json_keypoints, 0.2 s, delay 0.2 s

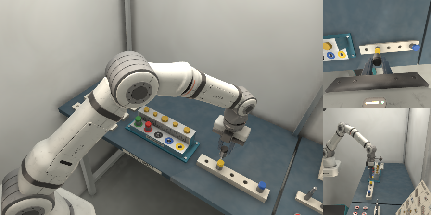R 523 -411 147, 0 0 -100, -16 -99 0, 25. Base. Camera -104 -415 850, 68 28 -67, 42 -90 5
{"arm": {"points": [522.6, -410.0, 267.2, 526.4, -388.3, 147.1, 519.4, -432.8, 147.3]}, "base": [0.0, 0.0, 0.000]}

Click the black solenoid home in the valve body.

{"arm": {"points": [536.2, -310.3, 276.1, 538.0, -300.5, 156.1, 534.9, -320.3, 156.2]}, "base": [0.1, 0.0, 0.000]}
